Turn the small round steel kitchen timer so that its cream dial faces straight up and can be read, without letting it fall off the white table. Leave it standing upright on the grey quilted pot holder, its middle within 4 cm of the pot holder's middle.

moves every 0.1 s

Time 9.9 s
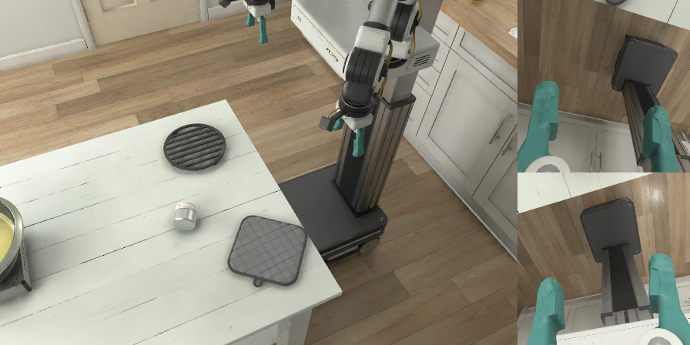C551 R503681518501600500456501590072e540591574 L555688425499600499459501591072e579593486

R501499502 L501499502
R501502502 L501502502
R500509501e500509500 L500509501e500509500
R500518501e500518500 L500517501e500518500
R500524501e500524500 L500524501e500524500
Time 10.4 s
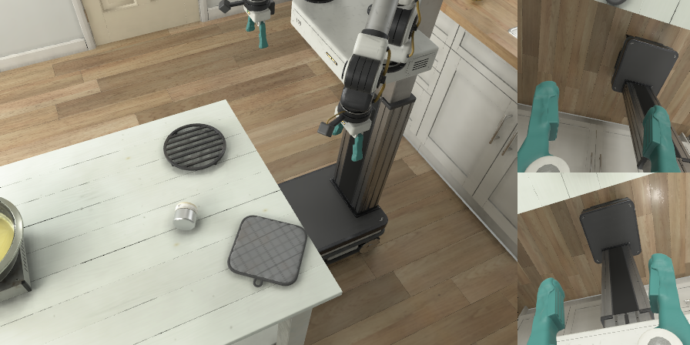C551 R503686518501600500456501590072e540594574 L555693425499600499459501591072e578596486

R501526501e499524499 L501526501e499524499
R501526501e499523499 L501525502e499523499
R501521502e501522501 L500520502e501522501
R500512502e503518503 L500511502e502518503
R501503502
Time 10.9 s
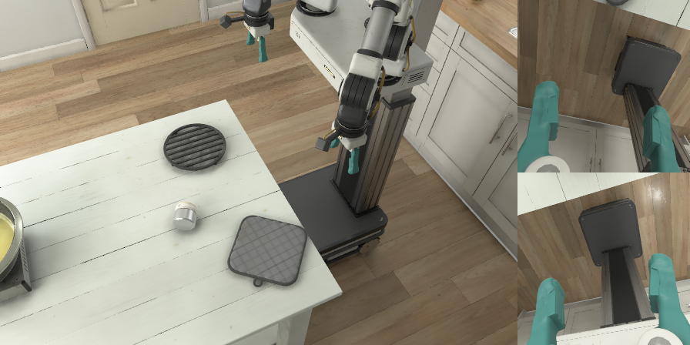C551 R503696518501600500456501590072e540605574 L555703425499600499459501591072e578607486

hold
hold
L501500501
hold
L498500502499499500500
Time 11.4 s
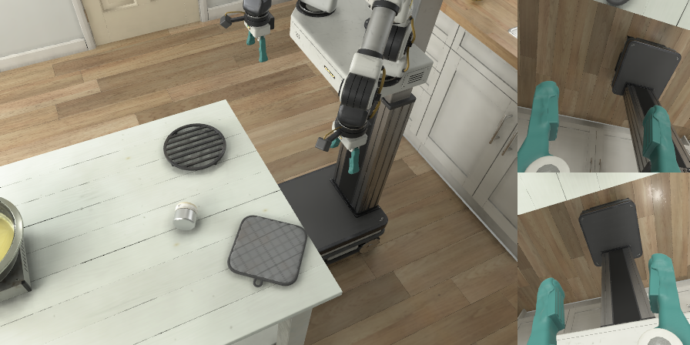C551 R503696518501600500456501590072e540606574 L555703425499600499458501591072e579608486

L488504504498496501500
L475510506496493502500
L463516507494488503500
L454521509492485504500
L449523509492483505500
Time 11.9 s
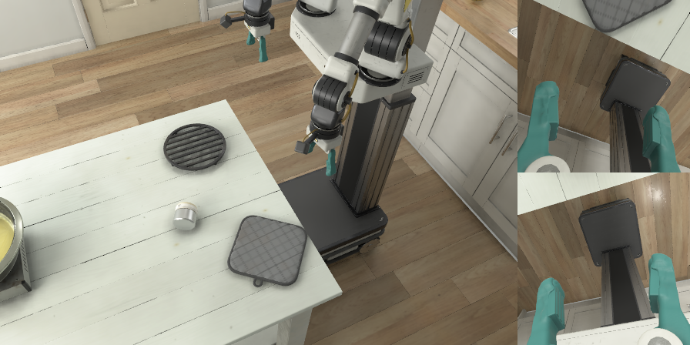C551 R503696518501600500456501590072e540606574 L541709427497600491445506584072e574609484

L448523509492482506500
L448521508491482507500
L449521509491483507500
L449521509492484508500
L448522509492483509500
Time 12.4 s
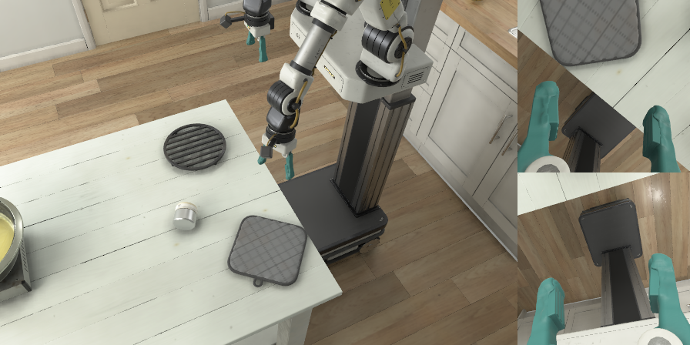C551 R503696518501600500456501590072e540606574 L513722431491596475421509560072e559615481

L447523509492483509500
L447523509492483509500
L448522509492484510500
L448521509492484511500
L449521509493484511500
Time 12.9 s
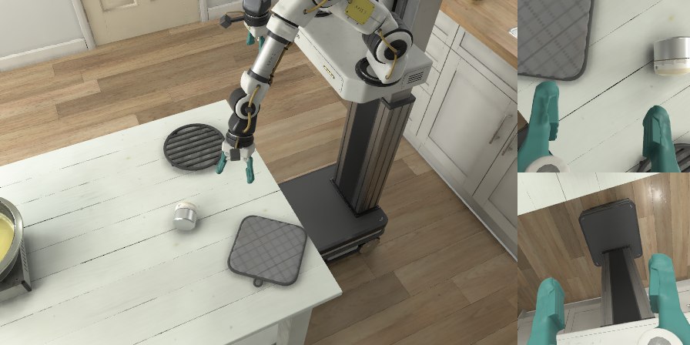C551 R503696519501600500456501590072e540606575 L486734434487591460406502534072e537628488

L448522509493484512500
L449524507493485512500
L451526505493485512500
L454529502493485513500
L461530500494487513500
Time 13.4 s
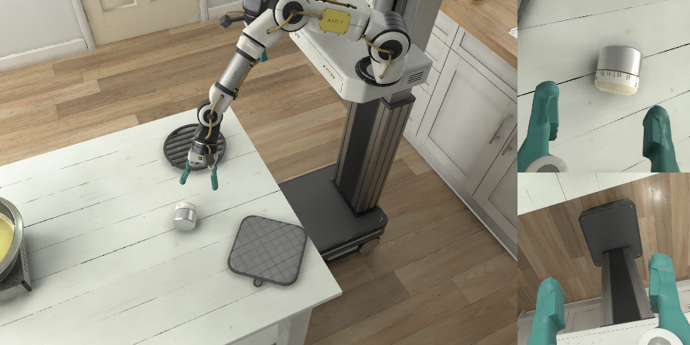C551 R503696519501600500456501590072e541606575 L464746436484583447401487511072e521652499

L473528498495490512500
L486523495496493509500e495534499
L495512496498496505500
hold
L501499500
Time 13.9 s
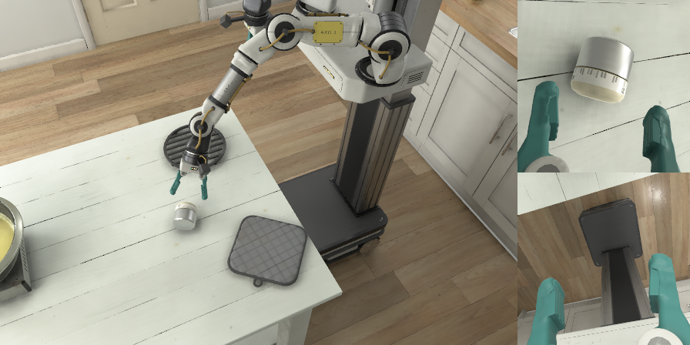C551 R503696519501600500456501590072e541606575 L456755434481579441403476500072e518667499

hold
hold
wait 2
L502498501
hold
hold
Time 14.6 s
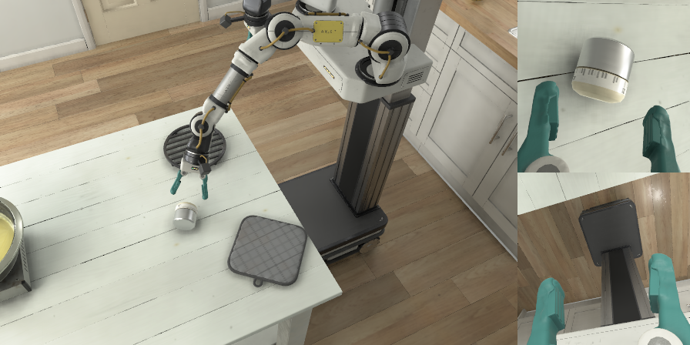C551 R503696519501600500456501590072e541606575 L456755434480578441403476500072e518666500

L501499500
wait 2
L500504496500501500500
L499512488500502500500
L497519482500503500500
L495522481499504501500
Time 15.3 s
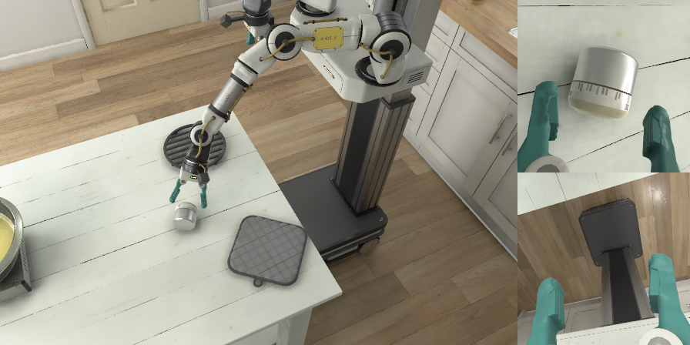C551 R503696519501600500456501590072e541606575 L455761429479579442403476503072e519671495

L495521484
L496517488500502501500
R501499501 L498510492
hold
L500500500
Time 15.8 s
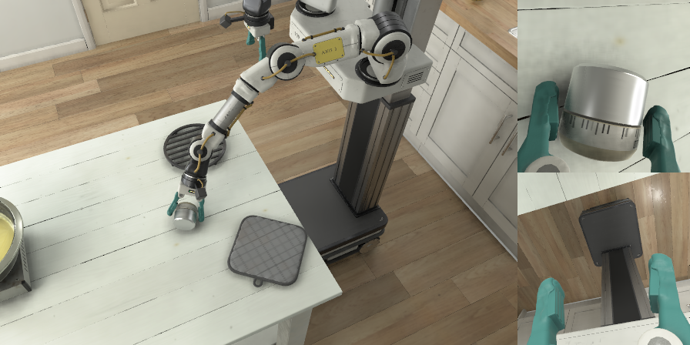C551 R503696518501600500456501590072e541606575 L453767424477578442403476506072e520681489

hold
hold
L501499500500500500480
hold
hold
hold
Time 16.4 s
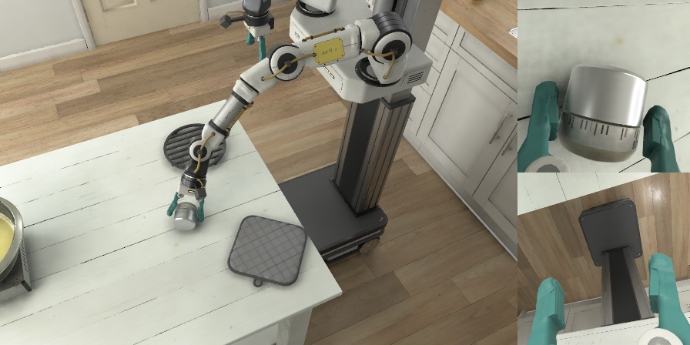C551 R503696518501600500456501590072e541606575 L453767424477578442403476506072e520681488

hold
hold
L501496502
L502488503
L502479504
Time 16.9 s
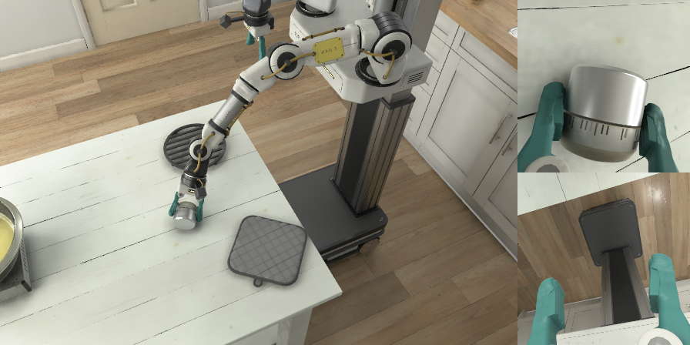C551 R503696518501600500456501590072e541606575 L454766424477578442403476506062e520680489

L502473505
L503475506
L503484504
L501493502
hold
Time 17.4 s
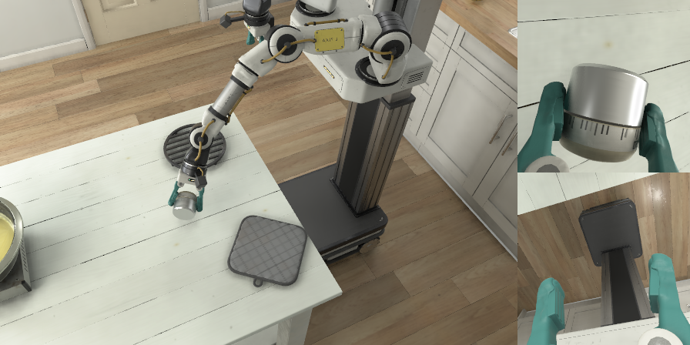C551 R503696519501600500456501590072e541606575 L454757426477578442403476506062e519671492

hold
L503499500500500501500
L510498498504497506500
L517498495508494512500
L521498491511492515500
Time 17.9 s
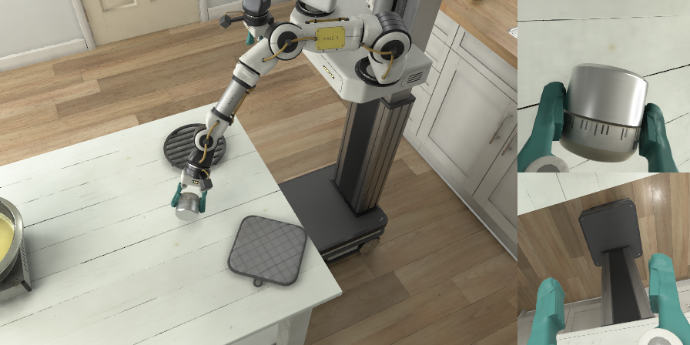C551 R503696519501600500456501590072e541606575 L457757425473579445405468501062e519667491

L523499490513492515500
L523499490514492515500
L523499491514492514500
L523499491514492514500
L523499491515493513500
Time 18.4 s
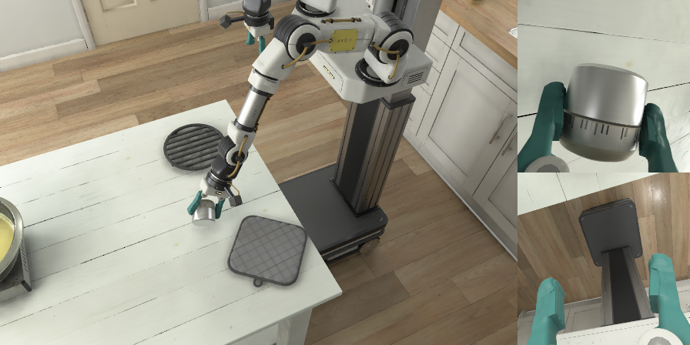C551 R503696518501600500456501590072e541606575 L468758420459581458418448478062e527655475

L523499491515493513500
L522498490516493513500
L522497490517492513500
L522496490517492512500
L523496491517493511500
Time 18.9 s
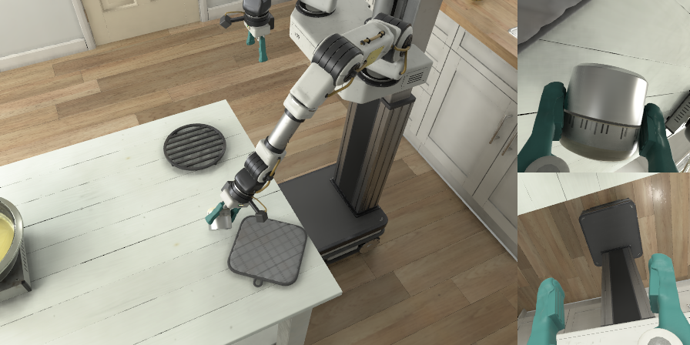C551 R503696518501600500456501590072e541606575 L479757416447580473435441453062e549653450

L523497491517493511500
L522497491518493510500
L523498491519493510500
L524497491519493509500
L524497492518494509500
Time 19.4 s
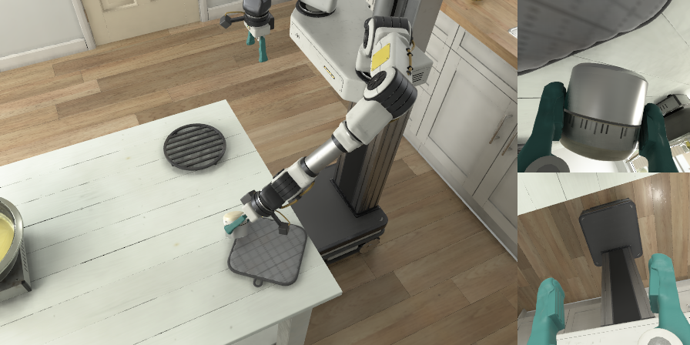C551 R503696518501600500456501590072e540606575 L490756411436576489452449429061e577664437

L524497492519494508500
L524498492519494507500
L524498491520494507500
L523499491520494506500e529529504
L523500491520495505500
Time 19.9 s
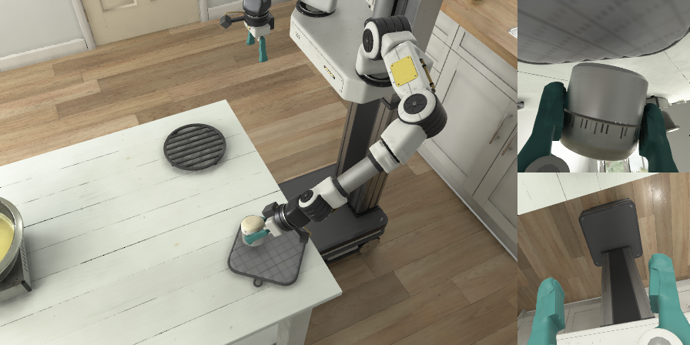C551 R503696518501600500456501590072e540606575 L501756407428569504464468412061e597677436

L523501492520495504500
L522505493521495504500
L518509494519496503500
L511514497512498502500
L504515500
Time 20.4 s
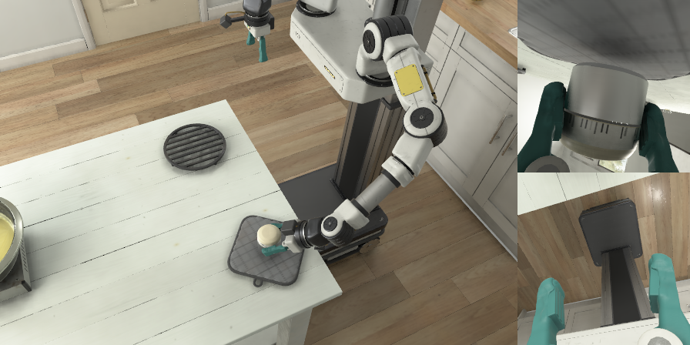C551 R503696518501600500456501590072e540606574 L511760403422559520473498404061e600688439

L500514502
L500511502
L501506502500500500500
hold
hold
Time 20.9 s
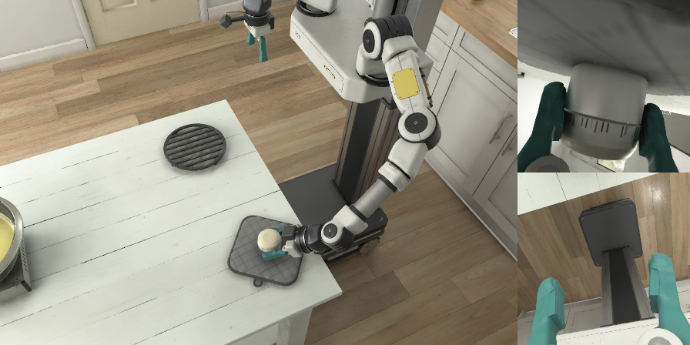C551 R503696518501600500456501590072e540606574 L511764403421558521473498404061e598692439

hold
L500501502500500499514
hold
hold
hold
hold
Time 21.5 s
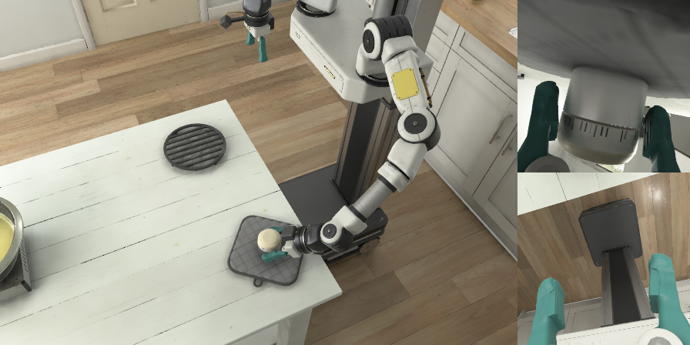C551 R503696518501600500456501590072e540606574 L511765403422559521473499404072e598692439

hold
L506494500
L516487497
L525479496
L530473497
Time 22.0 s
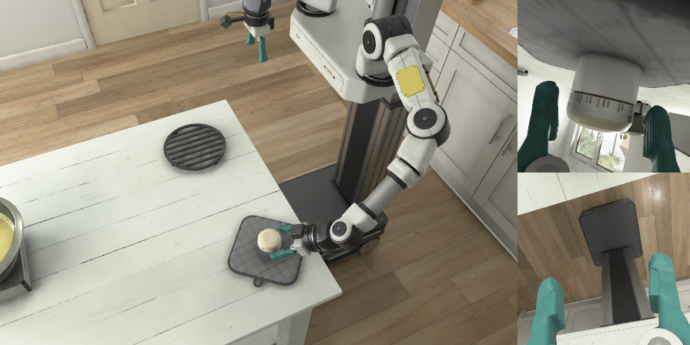C551 R503696518501600500456501590072e540606574 L518760402422559520474498404072e603688439

L529466503
L525458512e534469508
L520457517
L516462518
L511475513
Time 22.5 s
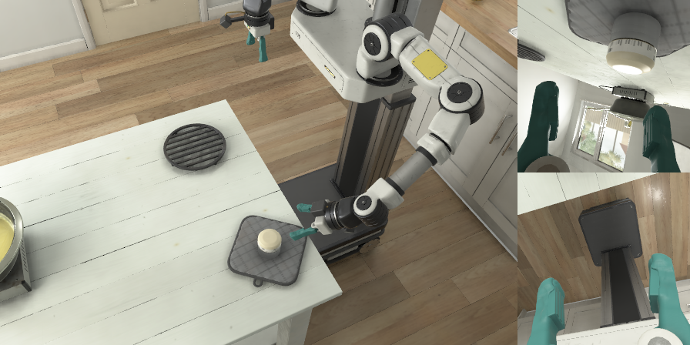C551 R503696518501600500456501590072e540606574 L528742407422559520474498403072e618673443

L505487507
hold
hold
hold
hold
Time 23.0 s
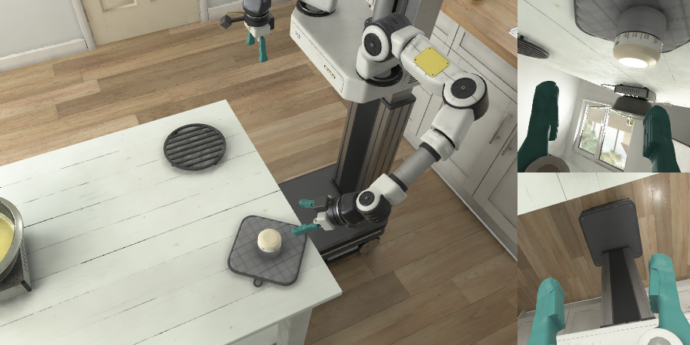C551 R503696518501600500456501590072e540606574 L529740408422559521473499404072e619671444

hold
L500498502
hold
L500498502
L500499502
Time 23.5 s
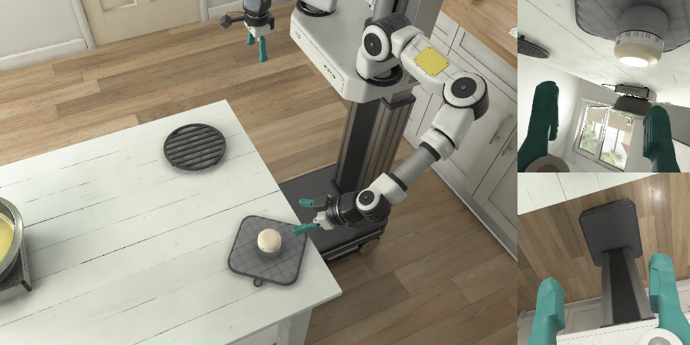C551 R503696518501600500456501590072e540606574 L529740408422559521473499404072e619670444

hold
hold
hold
hold
hold
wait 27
done
